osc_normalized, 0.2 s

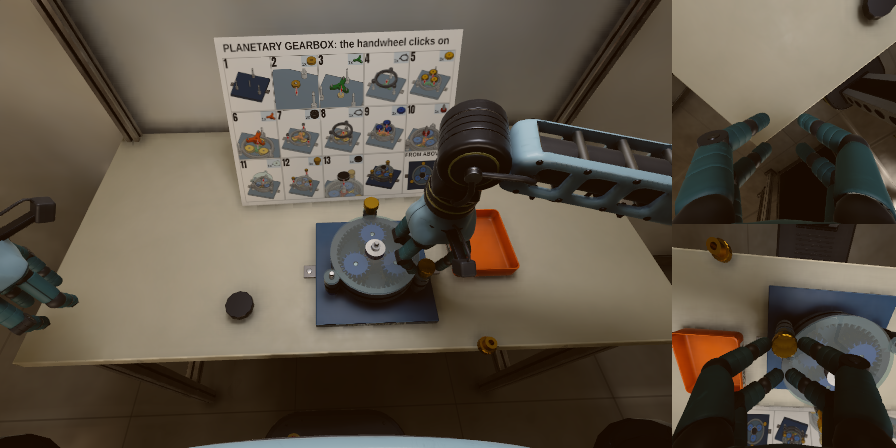R 365 -142 95, 0 -1 -100, -10 100 -1, 26, tips 18 -20 131, 19 22 131, -19 9 127, -19 -8 127. L 290 370 134, 0 0 -100, -65 -76 0, 28, tips 19 22 131, 19 -23 131, -19 -22 131, -19 21 131. Base. Head -1 56. Camera 124 -1 538, 56 -1 -83, -2 -100 0

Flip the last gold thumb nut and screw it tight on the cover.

[-0.022, 0.044, 0.004, 0.012, 0.004, 0.623, 0.37, 0.000, -0.007, -0.001, 0.000, 0.007, 0.000, 0.000, 0.056, 0.018, 0.000, -0.062, 0.018, 0.000, 0.000, 0.000, 0.000, 0.000, 0.000, 0.49, 0.000, 0.000, 0.000, 0.000, 0.000, 0.000, 0.000, 0.000, 0.000, 0.000, 0.000, 0.000, 0.000, 0.000, 0.000, 0.000, 0.000]
